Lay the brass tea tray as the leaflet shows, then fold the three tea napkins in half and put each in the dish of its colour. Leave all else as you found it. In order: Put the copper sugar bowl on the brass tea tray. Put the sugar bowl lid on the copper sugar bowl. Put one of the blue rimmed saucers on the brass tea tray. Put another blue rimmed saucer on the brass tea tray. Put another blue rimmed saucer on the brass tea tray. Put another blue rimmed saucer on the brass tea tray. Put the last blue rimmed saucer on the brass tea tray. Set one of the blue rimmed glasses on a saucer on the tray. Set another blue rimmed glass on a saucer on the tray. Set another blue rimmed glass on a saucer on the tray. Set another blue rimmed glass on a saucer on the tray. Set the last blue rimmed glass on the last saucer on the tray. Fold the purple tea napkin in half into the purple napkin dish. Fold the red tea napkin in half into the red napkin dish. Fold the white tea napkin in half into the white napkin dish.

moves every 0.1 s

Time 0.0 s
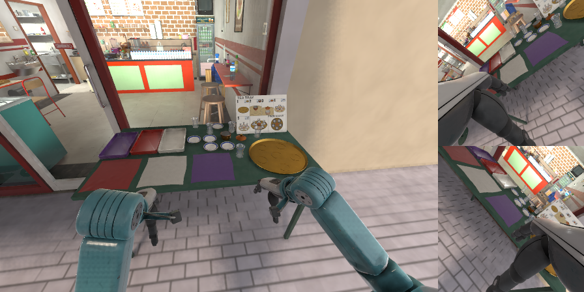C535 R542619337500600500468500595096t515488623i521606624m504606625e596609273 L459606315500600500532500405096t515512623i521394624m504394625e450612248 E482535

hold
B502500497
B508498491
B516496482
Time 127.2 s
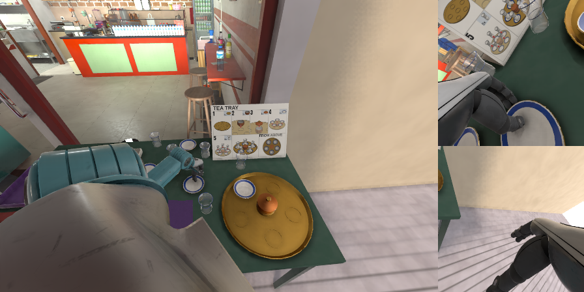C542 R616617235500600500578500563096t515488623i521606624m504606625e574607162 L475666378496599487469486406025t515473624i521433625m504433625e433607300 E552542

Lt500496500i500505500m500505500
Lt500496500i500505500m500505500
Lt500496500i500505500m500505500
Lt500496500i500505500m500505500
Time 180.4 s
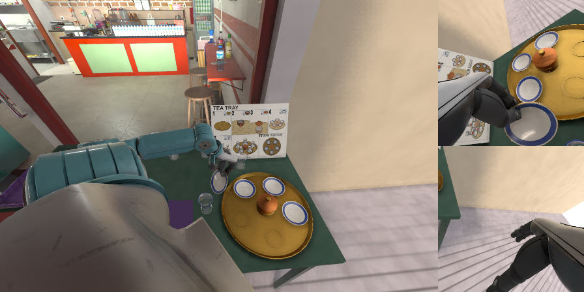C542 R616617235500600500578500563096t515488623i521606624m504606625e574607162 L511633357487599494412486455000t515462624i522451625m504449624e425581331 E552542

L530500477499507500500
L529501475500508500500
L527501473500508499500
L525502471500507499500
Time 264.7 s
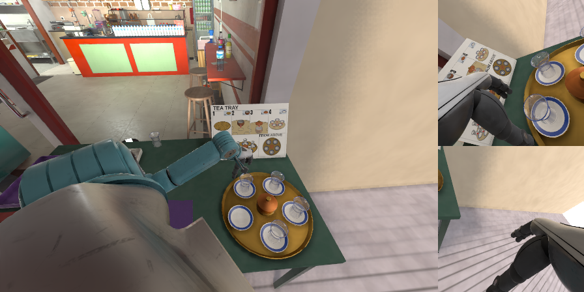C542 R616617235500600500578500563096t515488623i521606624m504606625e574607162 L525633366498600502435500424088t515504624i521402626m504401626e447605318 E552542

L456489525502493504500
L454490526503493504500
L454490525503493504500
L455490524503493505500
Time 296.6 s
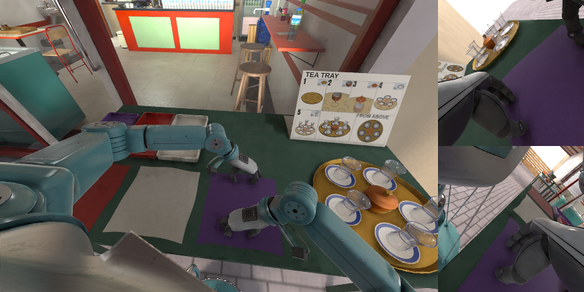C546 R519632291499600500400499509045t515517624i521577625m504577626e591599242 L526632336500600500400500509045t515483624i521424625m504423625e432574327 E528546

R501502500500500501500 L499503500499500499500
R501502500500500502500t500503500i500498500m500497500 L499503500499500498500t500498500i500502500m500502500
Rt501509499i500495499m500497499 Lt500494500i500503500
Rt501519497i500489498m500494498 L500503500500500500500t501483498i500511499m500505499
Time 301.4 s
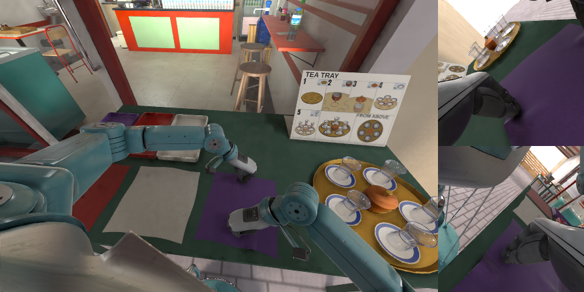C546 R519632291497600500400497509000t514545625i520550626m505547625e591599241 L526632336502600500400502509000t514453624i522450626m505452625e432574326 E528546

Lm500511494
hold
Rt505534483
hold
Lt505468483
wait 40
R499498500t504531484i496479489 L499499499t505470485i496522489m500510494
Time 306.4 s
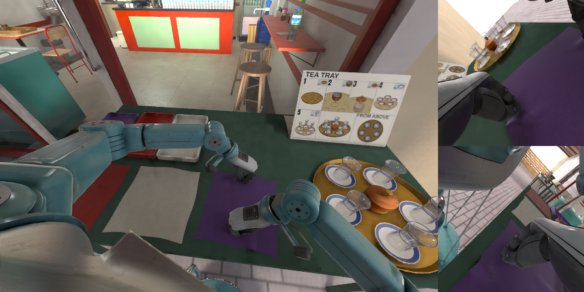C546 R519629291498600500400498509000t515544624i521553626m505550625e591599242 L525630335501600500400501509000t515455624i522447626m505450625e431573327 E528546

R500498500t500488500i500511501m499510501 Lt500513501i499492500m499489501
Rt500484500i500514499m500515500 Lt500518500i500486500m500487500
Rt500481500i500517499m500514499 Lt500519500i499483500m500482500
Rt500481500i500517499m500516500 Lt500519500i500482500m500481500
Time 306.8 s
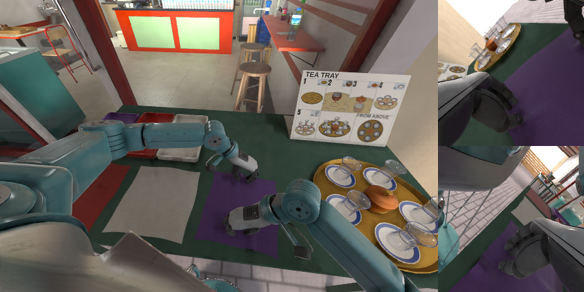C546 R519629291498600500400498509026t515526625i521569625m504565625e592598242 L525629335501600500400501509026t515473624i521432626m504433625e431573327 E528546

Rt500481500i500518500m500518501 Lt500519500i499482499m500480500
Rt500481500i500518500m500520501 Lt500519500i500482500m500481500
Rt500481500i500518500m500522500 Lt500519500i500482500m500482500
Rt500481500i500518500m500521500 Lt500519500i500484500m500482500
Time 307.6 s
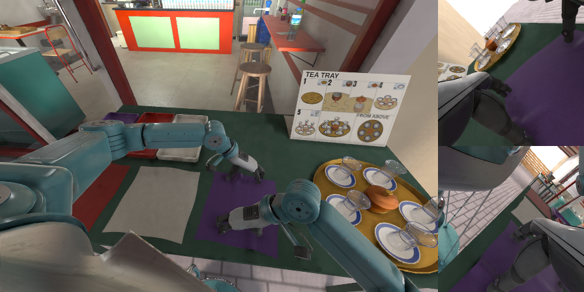C546 R519629291498600500400498509095t515492624i521602625m504602625e592598242 L526629335501600500400501509095t516508624i521397625m504398625e431573327 E528546

Ri500501500
hold
hold
R494503502500504500500 L500503501500504500500
R490506504500507500500 L500506502500507500500
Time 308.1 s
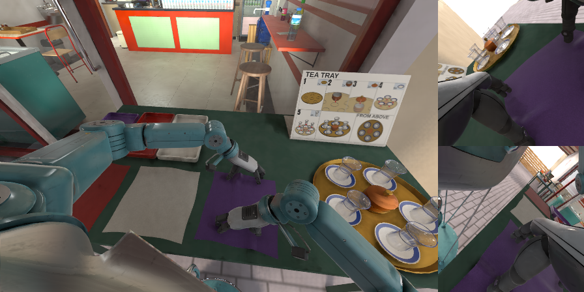C546 R517630291498600500401498512096t515491624i521603625m504602625e591599242 L526630336501600500401501512096t515509624i521397625m504398625e432573327 E528546

R491507503500505500500 L500507502500506501500
R496506501 L501506501
R500505500 L501505500500500500500
R500504500 L500505500
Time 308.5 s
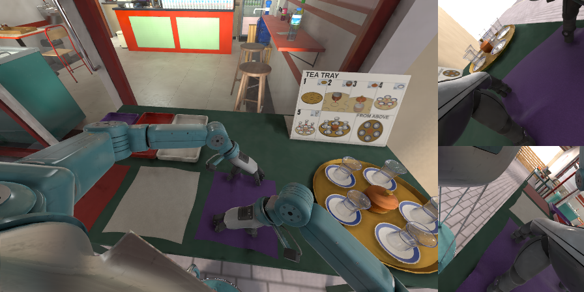C546 R516632292499600500401498515096t515491624i521603625m504602625e589600242 L526632336500600500401500516096t515509624i521397625m504398625e433574327 E528546

L499503500
hold
hold
Rt500504501i500497500m500498500 Lt500498500i500503500m500503500
Rt500510502i500495501 Lt500494501i500505501
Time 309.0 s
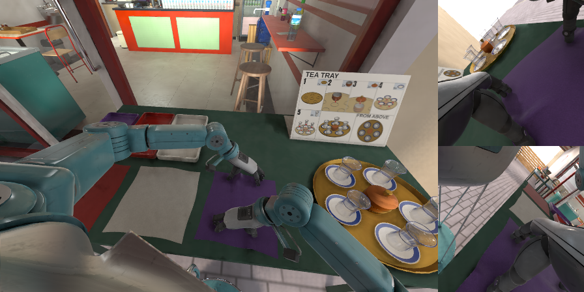C546 R516632292499600501401498515095t515491624i521600625m504601625e589600242 L526632336501600500401501515094t515508624i521399626m504398625e433574327 E528546

Rt501517503i500490502m500495500 Lt500482504i499512503m500507501
Rt501522503i499489503m500493501 Lt501471503i499518503m500511501
Rt501522502i499488502m500493501 Lt501468503i499519502m500512501
Rt501531499i499483500m500491500 Lt501470501i500516501m500509500
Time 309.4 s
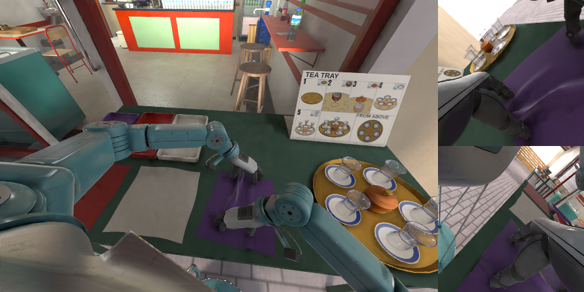C546 R516632292499600501401499515072t515505626i521590628m504594626e589600242 L526632336500600500401500515061t515488628i520415628m504409626e433574327 E528546

R500503500t502528498i500484500m500492500 Lt501477497i500512499m500506499
Rt502526497i500487499m500493499 Lt501481496i500510498m500505499
Rt502520496i500492498m500493499 Lt501485496i500508498
Rt502526491i500478493m500478497 Lt503471488i500531491m500524498
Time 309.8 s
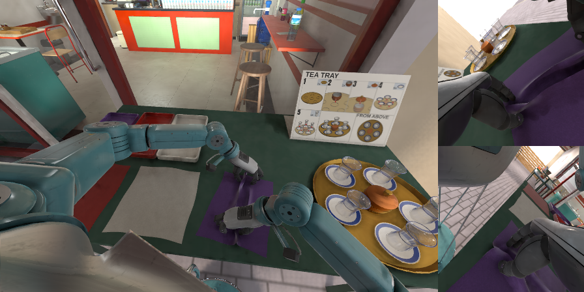C546 R516632292498600501401498515035t516531623i520577627m504585625e589600242 L526632336501600500401501515034t516468624i520422627m504415625e433574327 E528546

R501503499t500511496i500483496m500481499 Lt501483493i500525494m500526498
Rt500500499i500491498m500488499 Lt500496498i500516497m500519499
Rt499493503m500496501 Lt499508503i500500501
Rt499493503 Lt499509503i500499501m500500501
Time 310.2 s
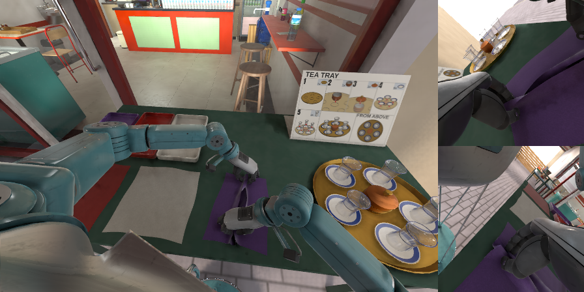C546 R516633292498600501401498515016t516536622i520564624m504569624e589600241 L526632336501600500401501515007t516460621i521440624m504437624e433574327 E528546

Rt499490503i501507502m500503501 Lt499513503i500492501m500494501
Rt499480503i501516502m500513501 Lt499523503i500481502m500483502
Rt500473502i501522502m500519501 Lt499529502i500474501m500480501
Rt500473501i500520500m500517500 Lt500527501i501475501m500478501
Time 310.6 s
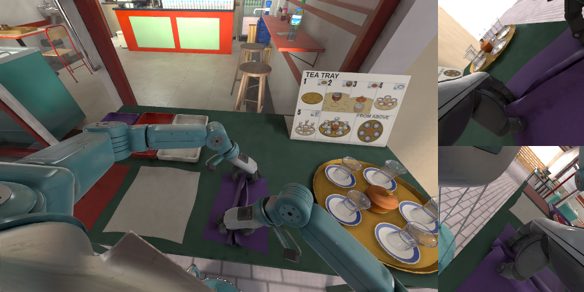C546 R516632292498600501401498515046t515521624i521582626m504583626e589600242 L526632336501600500401501515045t515483625i521422626m504422625e433574327 E528546

Rt500475500i500511500m500509500 Lt500522499i501479499m500481499
Rt500479498 Lt501517499i501486499m500485500
Rt500483498 Li500496499m500489499
Rt500487498 Li500503500m500493500
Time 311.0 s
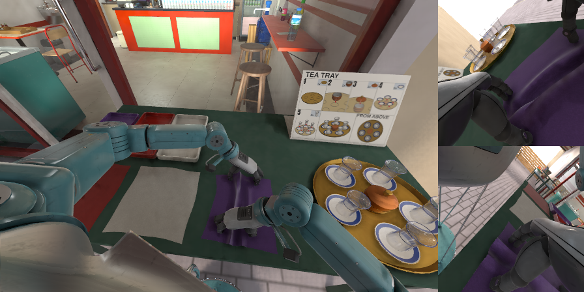C546 R516632292499600501401498515076t515498623i521589626m504589625e589600242 L526632336501600500401501515079t516502624i521407625m504409624e433574327 E528546

Rt500498500m500499500 Lt500492501i499508501m500500501
Rt500518502i500493500m500495500 Lt500476500i499514501m500508501
Rt500506501i500500499m500499500 Lt501464497i499520500m500513500
Rt500505501i500501500 Lt502464496i500519499m500513499
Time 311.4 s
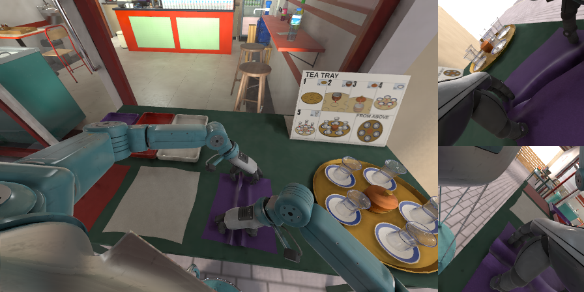C546 R516632292499600501401499515070t515501624i521586625m504587625e589600242 L526632336501600500401501515044t516479624i520422626m504417625e433574327 E528546

Rt501516500i500494499m500495499 Lt502475496i500514498m500513499
Rt501527499i499485499m500491499 Lt500492498i500511498m500511499
Rt501524499i499487499m500492499 Lt499502501i500507499m500509500
Ri500492500m500493500 Lt499505502i500503500
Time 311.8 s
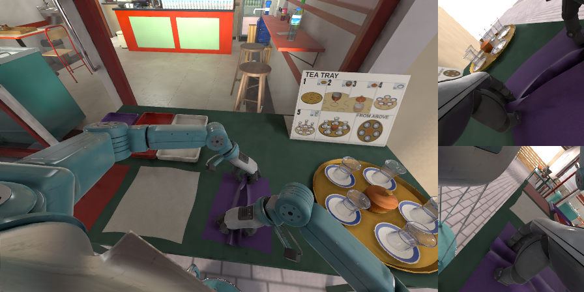C546 R516632292499600500401499515045t515517624i520574625m504579624e589600242 L526632336501600500401501515019t516465621i521432624m504429624e433574327 E528546

Rt500493500i501510501m500505501 Lt499510503i500498501m500499501
Rt500488500 Lt499518502i500489501m500490501
Rt500486500 Lt499523502i500484501m500486501
Rt500488500m500503500 Lt500522501i501483501m500486501
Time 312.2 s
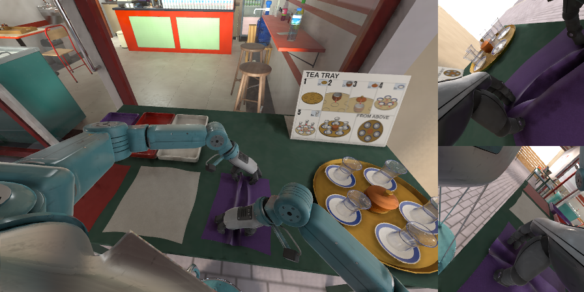C546 R516632292499600501401499515058t515511624i521584626m504584625e589600242 L526632336501600500401501515044t515480624i521422625m504420625e433574327 E528546

Rt500489500 Lt500520500i501486500m500489500
Lt500517499i501491499m500493500
Rt500492499 Lt500513499m500494500
Rt500499500i500498500m500497500 Lt500502500i500501500m500501501
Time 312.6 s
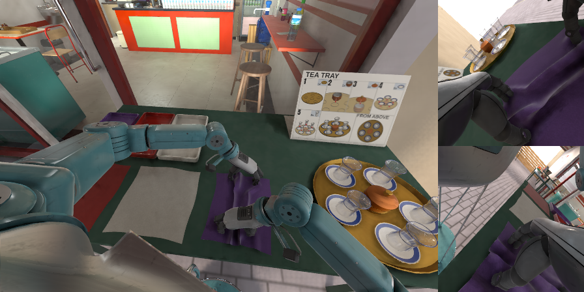C546 R516632292499600501401499515064t515506624i521585626m504585625e589600242 L526632336501600500401501515071t515498623i522411625m504413625e433574327 E528546

Rt500504500m500499500 Lt500493501i500504501m500501501
Rt501516499i499491499m500495499 Lt501478500i499513500m500506500
Rt502529497i499483498m500491499 Lt502468497i499519499m500509499
Rt502535494i499480497m500488498 Lt502465494i499522497m500512498
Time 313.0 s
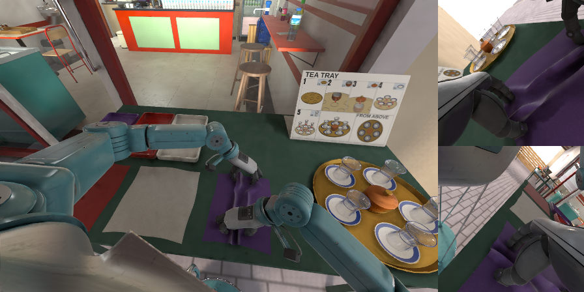C546 R516632292499600500401499515040t515520624i521572624m504578624e589600242 L526632336500600500401500515040t516478624i521425625m504420624e433574327 E528546

Rt502526495m500490499 Li500517497m500512498
Rt499482501i501514501m500506501 Lt500490497i500511498m500510499
Rt498473504m500511502 Lt499503502i500504500m500507501
Rt498482504i501509502m500504502 Lt499507503i500499501
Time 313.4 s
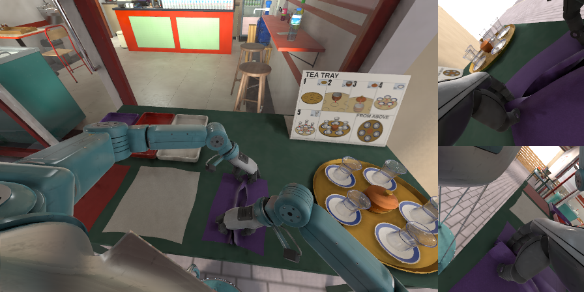C546 R516632292498600501401498515045t515520624i521579625m504581625e589600242 L526633336501600500401501515013t516462621i521437623m504431624e433574327 E528546

Rt499488502i500504501m500502501 Lt499511503i500495501m500499501
Rt500491501m500499500 Lt499516503i500489502m500493501
Rt500489501i500502500 Lt499520503i501486502m500489501
Rt500490500 Lt500518502i501486501m500489501
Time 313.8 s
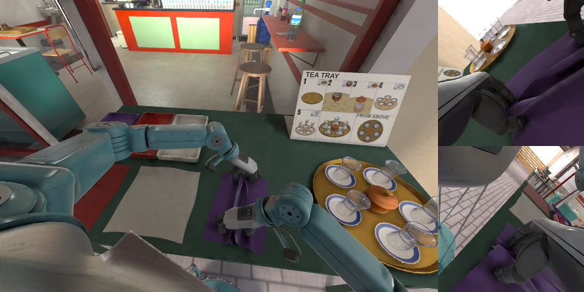C546 R516632292498600501401498515049t515516625i521580626m504580626e589600242 L526632336501600500401501515035t515476624i521427625m504425625e433574327 E528546

Rt500490500 Lt500517501i501487501m500491501
Lt500515500i500491500
Lt500514500i500498500
hold
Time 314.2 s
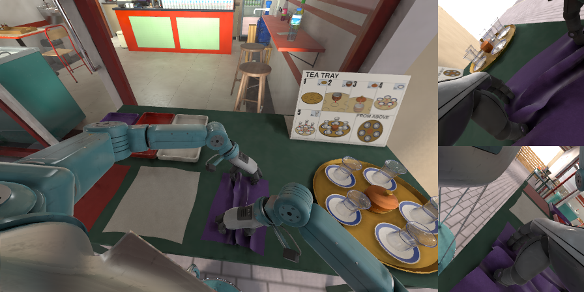C546 R516632292499600501401498515052t515513625i521580626m504580626e589600242 L526632336501600500401501515056t515490624i521418625m504420625e433574327 E528546

Li500501500
Lt500494500i500502500m500501500
Lt501484500i499507500m500503500
Lt501475497i499513499m500506499
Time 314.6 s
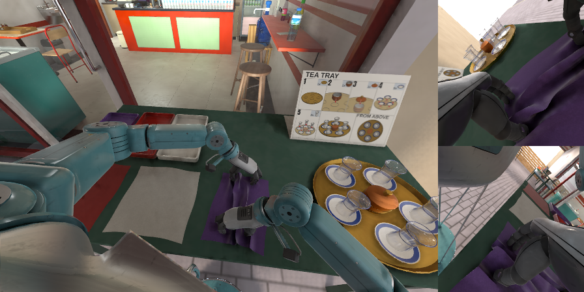C546 R516632292499600501401498515052t515512625i521580626m504580626e589600242 L526632336501600500401500515051t515487624i521422625m504420625e433574327 E528546

Rt500495500 Lt502471495i499515498m500508499
Lt501480496i500511498m500507499
Rt500498500m500499500 Lt500494499i500507499m500506500
Rt500508499i500494499m500497499 Lt499503502i500503500
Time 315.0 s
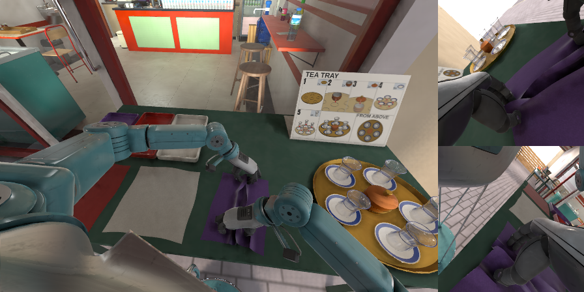C546 R516632292499600501401499515052t515513624i521580625m504580626e589600242 L526632336501600500401501515019t516464621i521434624m504427624e433574327 E528546

Rt500502500i500498500m500497500 Lt499506503i500499501
Rt500506500i500496500m500498500
Rt501518498i499490499m500494499 Lt500504501m500503500
Rt500502500i500499500m500499500 Lt500503501
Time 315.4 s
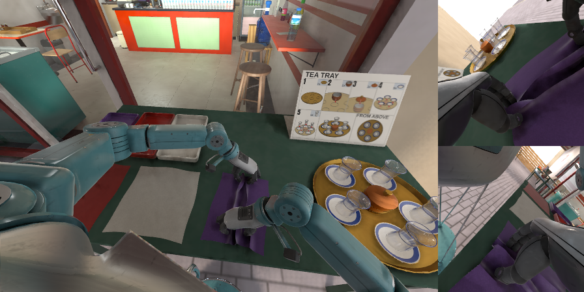C546 R516632292499600500401499515039t515519624i521571625m504575625e589600242 L526632336501600500401501515022t515469623i520433624m504430624e433574327 E528546

Rt500508499i500497499m500497499 Lt500504501m500502501
Rt500496501i500506501m500503501 Li501498501
Rt500496500
Rt500495501
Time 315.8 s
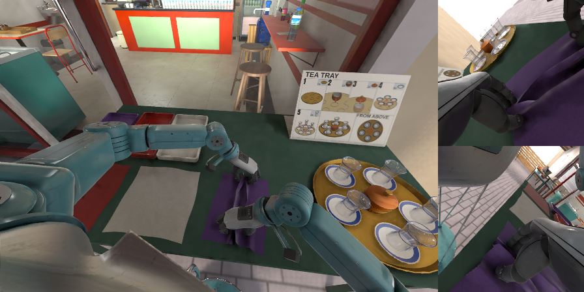C546 R516632292499600501401499515042t515519624i521576626m504577625e589600242 L526632336501600500401501515024t515471624i521432625m504430625e433574327 E528546

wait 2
Rt500496500
Rt500495500
hold
Rt500501500i500496500m500497500 Lt500502501
Rt500505499i500495499m500497499 Lt500503501
Rt501518496i500487497m500493498 Lt500504501m500501500
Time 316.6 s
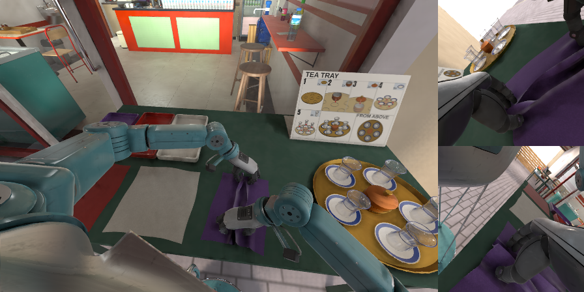C546 R516632292499600501401499515041t515519624i521573626m504575625e589600242 L526632336501600500401501515025t515471624i521432625m504431625e433574327 E528546

Rt502530492i500481495m500490497 Lt500505500
hold
Rt502521493i500487496m500491498 Lt500501500
Rt501509498i500492498m500493499 Lt500491499i499505499m500503499
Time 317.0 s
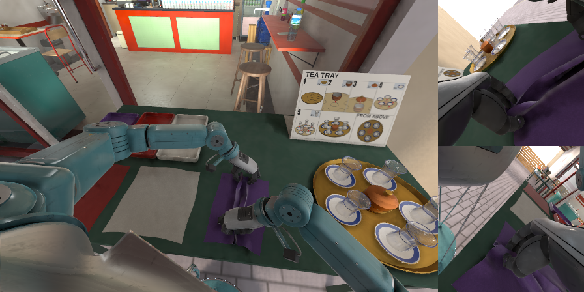C546 R516633292498600500401498515003t516544618i521560622m504565623e589600242 L526632336501600500401501515027t515473624i521432625m504431625e433574327 E528546

Rt500500501i499495499m500497500 Lt502480495i499512497m500507498
Rt500496503i499497500m500499501 Lt503471490i499519494m500510497
Rt500498502i499495500m500498501 Lt503475489i499519493m500510497
Rt501498502i500497500 Lt502483492i500513495m500508498
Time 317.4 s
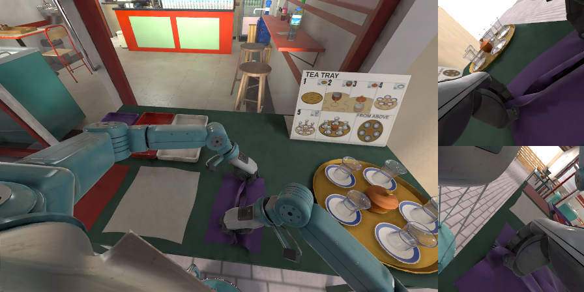C546 R516632292498600500401498515004t516541621i520558623m504562623e589600241 L526633336501600500401501515000t517455620i521441623m504439623e433574327 E528546

Rt501508497i500492498m500495499 Li500513495
Rt502515494i500488496m500493498 Lt502484492i500514495m500505498
Rt503519491i500485494m501492497 Lt502483492i499515495m500506498
Rt503520491i499484494 Li499516494m500507498
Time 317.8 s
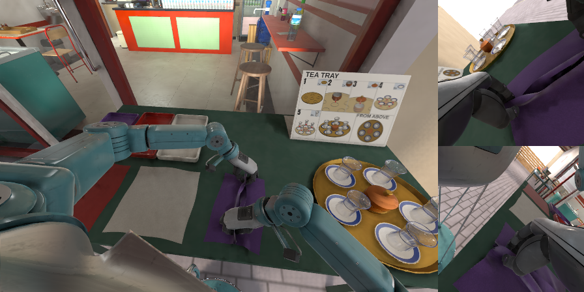C546 R516632292498600501401498515001t516542621i521557624m504559623e589600242 L526633336500600500401500515000t517455620i521441623m504440623e433574327 E528546

Rt503521490i499483493m501493497 Lt501482492
Rm500492497 Li499517493m500507497
Rt503521490i499482493 Lt501481491
Rt502522490 Li498518493m500508497
R501502499m500491497 L500500500t501480490
